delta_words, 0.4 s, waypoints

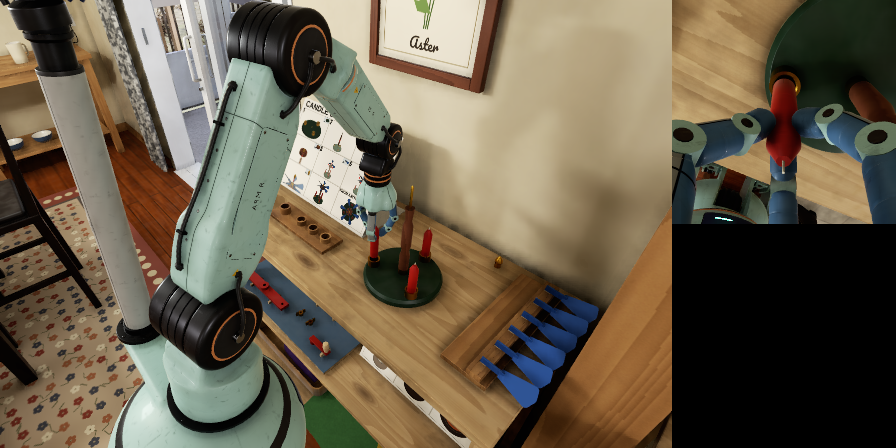R 81 609 739, 0 100 1, 67 1 -74, 14, tips 0 -15 145, 12 7 146, -14 8 146. Base. Camera 735, -1 62 79, 100 2 0

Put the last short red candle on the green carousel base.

R down 9 open 3t500524485i470482475m531483476
